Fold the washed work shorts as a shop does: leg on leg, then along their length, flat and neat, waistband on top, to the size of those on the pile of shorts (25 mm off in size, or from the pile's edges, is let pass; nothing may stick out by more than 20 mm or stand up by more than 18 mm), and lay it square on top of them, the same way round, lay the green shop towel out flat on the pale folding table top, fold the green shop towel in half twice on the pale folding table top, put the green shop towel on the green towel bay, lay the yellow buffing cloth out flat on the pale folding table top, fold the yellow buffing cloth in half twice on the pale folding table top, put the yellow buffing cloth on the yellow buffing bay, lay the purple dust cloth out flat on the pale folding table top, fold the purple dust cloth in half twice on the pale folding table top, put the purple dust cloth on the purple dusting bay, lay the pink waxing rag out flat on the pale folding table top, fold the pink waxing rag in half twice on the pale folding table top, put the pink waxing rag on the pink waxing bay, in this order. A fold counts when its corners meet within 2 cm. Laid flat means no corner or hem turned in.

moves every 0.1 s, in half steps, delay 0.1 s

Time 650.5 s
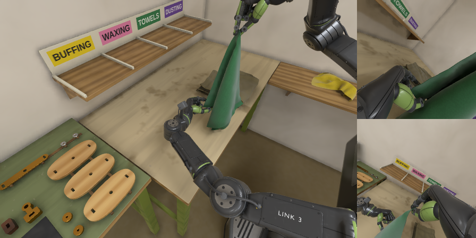C547 R545555388469595501422474556000t513542625i521550625m506545563r490543556l478542551e626565408 L531633391593517533533500406024t515480624i515426626m506457575r490460566l478461559e534619288

hold
hold
hold
hold
hold
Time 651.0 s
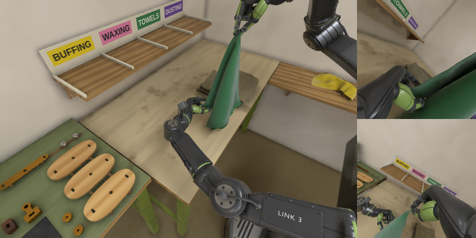C547 R545555388469595501422474556000t513542625i521550625m506545563r490543556l478542551e626565408 L531633391593517532533500406024t515480624i515426626m506457575r490460566l478461559e534619288

hold
hold
hold
hold
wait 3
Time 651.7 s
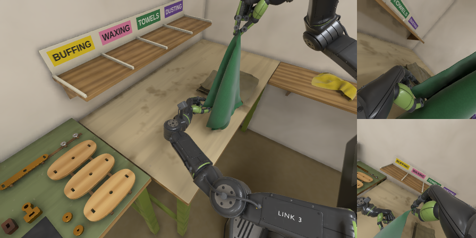C547 R545555388469595501422474556000t513542625i521550625m506545563r490543556l478542551e626565408 L531633391593518532533500406024t515480624i515426626m506457575r490460566l478461559e534619288

hold
hold
hold
hold
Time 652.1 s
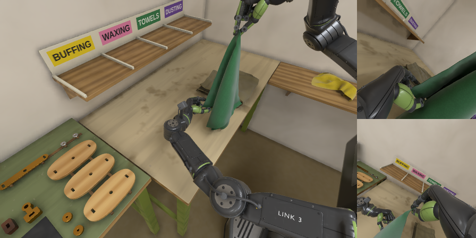C547 R545555388469595501422474556000t513542625i521550625m506545563r490543556l478542551e626565408 L531633391593518532533500406024t515480624i515426626m506457575r490460566l478461559e534619288

hold
L506498498t500495500i500505500
L510500498
L513500499t500495500i500505500
L513500501t500496500i500505500
Lt500496500i500505500
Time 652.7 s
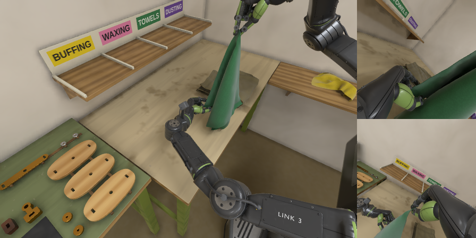C547 R545555388469595501422474556000t513542625i521550625m506545563r490543556l478542551e626565408 L533633391593518532533500406017t515476624i516431626m506457575r490460566l478461559e534620287

Lt500496500i500505500
Lt500496500i500506500
Lt500496500i500506500
Lt500496500i501506500
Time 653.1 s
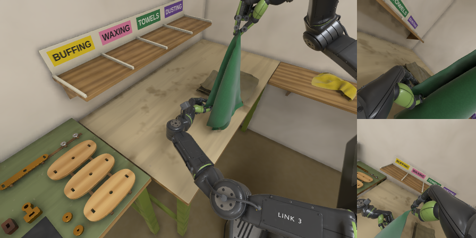C547 R545555388469595501422474556000t513542625i521550625m506545563r490543556l478542551e626565408 L533633391593518533533500406009t515471624i516437626m506457575r490460566l478461559e534620287

Lt500496500i501506500
Lt500496500i501506500
Lt499496500i500506500
Lt499496500i500506499
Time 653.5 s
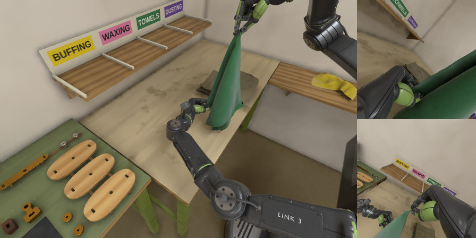C547 R545555388469595501422474556000t513542625i521550625m506545563r490543556l478542551e626565408 L533633391593518532533500406001t515466624i516445626m506457575r490460566l478461559e534620287

Lt500495500i501507498
Lt500495500
Lt500494500
Lt500493500i500501500
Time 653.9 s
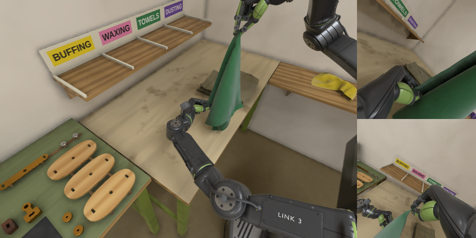C547 R545555388469595501422474556000t513542625i521550625m506545563r490543556l478542551e626565408 L534633391593518532533500406000t515463625i517449626m506457575r490460566l478461559e534620287

Lt501493498i501505499m500500499
Lt502489496i502511496m500500497r500499498l501500499
Lt502485494i502516494r500500497l501499497
Lm500500497r500500497
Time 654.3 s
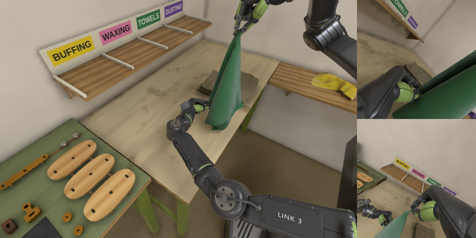C547 R545555388469595501422474556000t513542625i521550625m506545563r490543556l478542551e626565408 L534633391593518532533500406000t514462625i517448626m506457573r490460566l478461559e534620287

Lm500500497r500500497l501500497
Lm500500497r500500497l500500498
Lm500500497r500500497l500500498
Lm500500497r500500497l500500498
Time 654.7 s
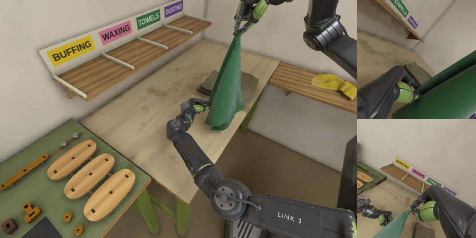C547 R545555388469595501422474556000t513542625i521550625m506545563r490543556l478542551e626565408 L534633391593518532533500406000t514462625i517450625m506456569r490460562l479460555e534620287

Lm500500497l500499498
Lm500500497r500499497l500499498
Lm500500497l500499498
hold
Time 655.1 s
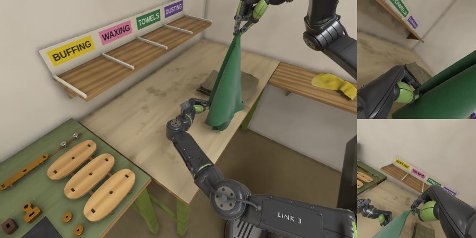C547 R545555388469595501422474556000t513542625i521550625m506545563r490543556l478542551e626565408 L534633391593518532533500406000t514462625i517450625m506456566r490460558l479459553e534620287

Lm500499498r500499499l500499499
hold
Lm500499499r499499499
Lr499499499
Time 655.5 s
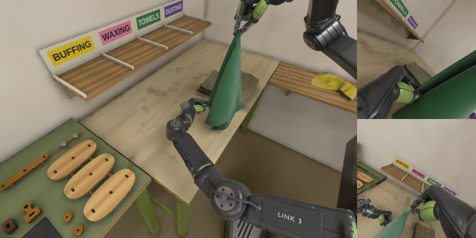C547 R545555388469595501422474556000t513542625i521550625m506545563r490543556l478542551e626565408 L533633391593518532533500406000t514462625i517450625m506456563r490458557l478458551e534620287

hold
hold
R506494500 L499492487498498505500r500499500
R513490499 L499482475495496509500
R521486498499500498500 L495472461492494512500
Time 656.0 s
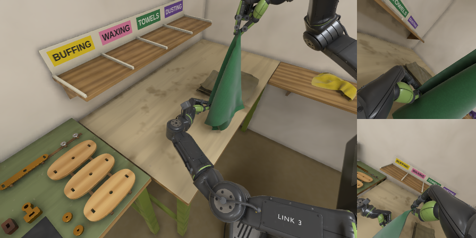C547 R545555388469595501422474557000t513542625i521550625m506545563r490543556l478542551e627565408 L533632390592520533534500406000t514462625i517450625m506455563r490457556l478458551e533620286

R526484500499500496500 L493464451490492517500
R529484503 L491458444488490520500
R534484504499500496500 L492456436487488520500
R534488504e524486508 L494454436487488520500e467440416
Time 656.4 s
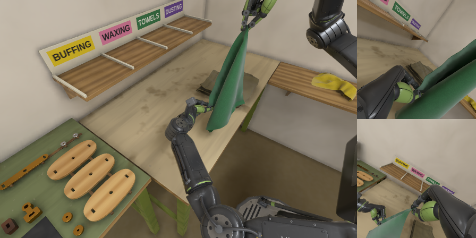C547 R551552389471596500421476557000t513542625i521550625m506545563r490543556l478542551e629564409 L531626379586534537540497409000t514462625i517450625m506455563r490457556l478458551e526616270

R534490504499500496500e534480510 L496452435485488523500
R532494505499500496500 L497452439485488523500
R531494503497500497500e526488507 L496450441485488523500
R530496499497500497500 L495450439483488522500
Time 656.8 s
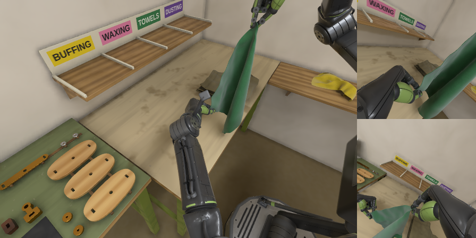C547 R558551390474597499421479557000t513542624i521550625m506545563r490543556l478542551e636560411 L529615364574554541551495414000t514462625i517450625m506455563r490457556l478458551e519598249

R530496499499500496500e527486504 L497448439483488522500
R529502497499500496500e532484505 L500448440485488523500
R530506495499500496500e535486506 L504446440485490523500
R528512493499500496500 L506446444484490524500
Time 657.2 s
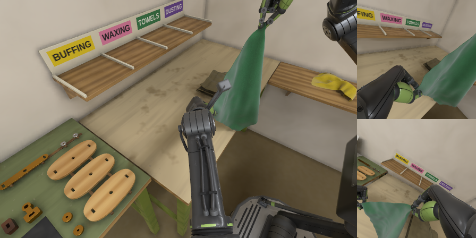C547 R563551389476597498420482557000t513542624i521550626m506545563r490543556l478542551e641558412 L528606353561568540559495419000t515462625i517450625m506455563r490457556l478458551e519589240

R526518494499500496500 L507452448484488524500
R523524493499500496500 L508454450484488524500
R520524490499500496500 L509454451485488521500
R519528488499500496500 L511454452485488521500
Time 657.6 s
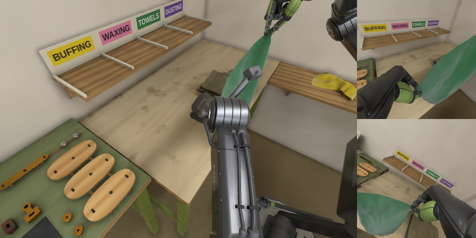C547 R568556388479598497420484557000t513542624i521550626m506545563r490543556l478542551e646559414 L528597341544582536567497426000t515462625i517450625m506455563r490457556l478458551e521579232

R520532490499500496500 L513454452484488524500
R522534489499500496500 L513454456484488524500
R521536487497500497500 L512456459485490521500
R518538484497500497500 L515458462485490521500
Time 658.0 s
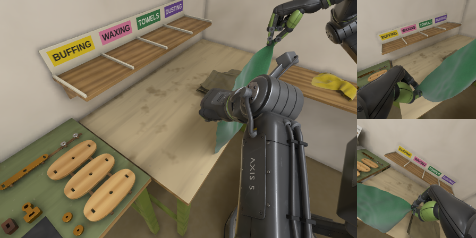C547 R573564385481598495419487558000t513542624i521550626m506545563r490543556l478542551e649563416 L530587330525592529575501433000t515462625i517450625m506455563r490457556l478458551e524570228

R515540479499500496500e509510505 L517460461484488524500
R512538480499500496500 L516462466485488523500
R510532483499500496500 L516466470486490519500
R507528486499500496500 L512474476489492515500
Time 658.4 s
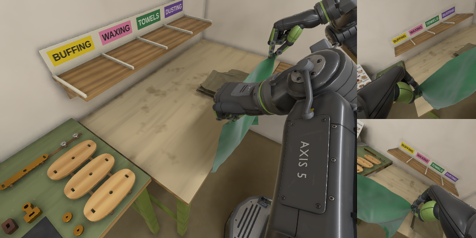C547 R575573381484598494419490558000t513542624i521550626m506545563r490543556l478542551e650566417 L532579322507598520579507440000t515462625i517450625m506455563r490457556l478458551e525562230

R506520489 L508478482492494512500
R505512491499500498500 L506486487494496507500
hold
hold
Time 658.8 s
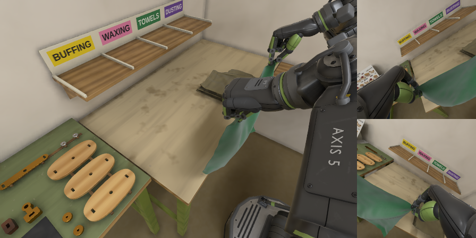C547 R576576380485599494419491558000t513542624i521550626m506545563r490543556l478542551e650567417 L533576319501599516581509442000t515462625i517450625m506455563r490457556l478458551e526560230

hold
hold
hold
R501498497 L503500501
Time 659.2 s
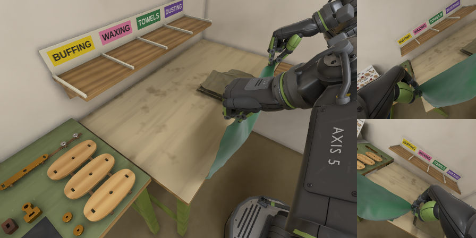C547 R576576380485599494419492558000t513542624i521550626m506545563r490543556l478542551e650567417 L533576319501599516581509442000t515462625i517450625m506455563r490457556l478458551e526559231

hold
L503498501
hold
hold
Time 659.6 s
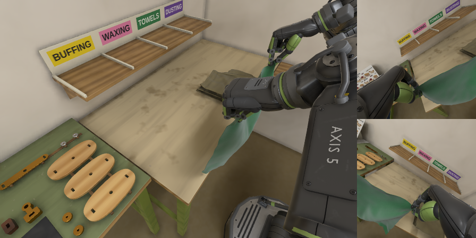C547 R576576379485599494419492558000t513542624i521550626m506545563r490543556l478542551e650567417 L533577320501599516581509442000t515462625i517450625m506455563r490457556l478458551e526559231

hold
hold
hold
hold
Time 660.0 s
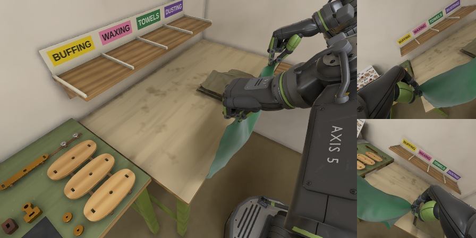C547 R576576379485599494419492558000t513542624i521550626m506545563r490543556l478542551e650567417 L533576320501599516581509442000t515462625i517450625m506455563r490457556l478458551e526559231

hold
hold
hold
hold
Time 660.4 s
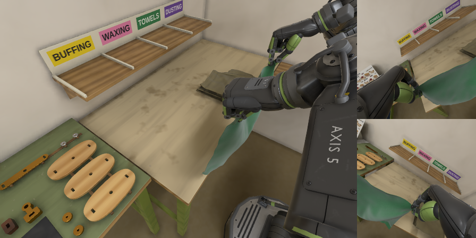C547 R576576379485599494419492558000t513542624i521550626m506545563r490543556l478542551e650567417 L533576320501599516581509442000t515462625i517450625m506455563r490457556l478458551e526559231

hold
hold
hold
hold
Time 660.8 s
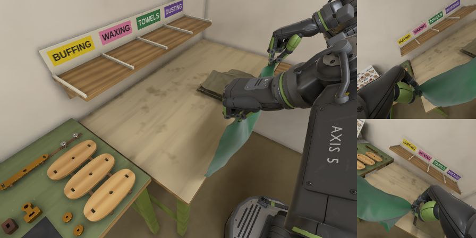C547 R576576379485599494419492558000t513542624i521550626m506545563r490543556l478542551e650567417 L533576320501599516581509442000t515462625i517450625m506455563r490457556l478458551e526559231

hold
hold
hold
hold
